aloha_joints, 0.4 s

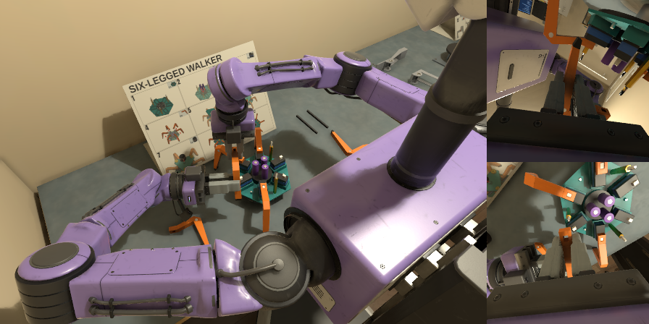R joints 88 0 106 90 -42 -134 -11, 390 106 182, -1 0 -100, -50 -87 0, 15. L joints 104 64 46 109 31 -94 -81, 337 142 144, -50 -87 0, 84 -49 -23, 16. Torso joints 690. Base. Camera -47 360 745, 54 -35 -77, -56 -83 -2
[1.819, 1.119, 0.799, 1.906, 0.539, -1.632, -1.416, 0.17, 1.533, -0.004, 1.841, 1.571, -0.741, -2.331, -0.190, 0.16, 0.690, 0.000, 0.000, 0.000]

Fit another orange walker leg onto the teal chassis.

[1.818, 1.113, 0.802, 1.901, 0.540, -1.640, -1.419, 0.33, 1.532, -0.005, 1.842, 1.570, -0.742, -2.331, -0.192, 0.08, 0.690, 0.000, 0.000, 0.000]
